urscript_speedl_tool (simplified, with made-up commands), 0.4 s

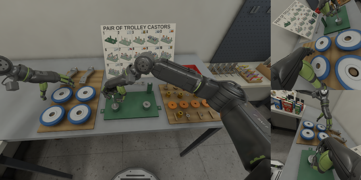R -98 414 306, -14 95 -28, -95 -6 29, 11, tips 17 29 106, 17 65 108, 6 44 73, -10 41 63, -22 40 56. L -370 427 368, -1 100 1, -78 0 -63, 96, tips 15 19 119, 21 -113 120, 4 -113 121, -13 -114 118, -28 -111 98. Base. Head 0 48. Camera 489, 0 75 67, 100 0 0

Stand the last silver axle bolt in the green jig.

right: speedl(in_tool([0.034, -0.001, -0.127, 0.00, 0.00, 0.00]), a=5)
right: rq_move(227)
right: set_thumb([0.000, 0.000, 0.000])
right: set_index([0.000, 0.000, 0.000])
right: set_middle([0.000, 0.000, 0.000])
right: set_ring([0.000, 0.000, 0.006])
right: set_little([-0.001, 0.001, 0.003])
left: speedl(in_tool([0.000, 0.000, 0.000, 0.00, 0.00, 0.00]), a=5)
left: rq_move(0)
left: set_thumb([0.000, 0.000, 0.000])
left: set_index([0.000, 0.000, 0.000])
left: set_middle([0.000, 0.000, 0.000])
left: set_ring([0.000, 0.000, 0.000])
left: set_little([0.000, 0.000, 0.000])
set_base([0.000, 0.000, 0.000])
set_head([0.00, 0.00])
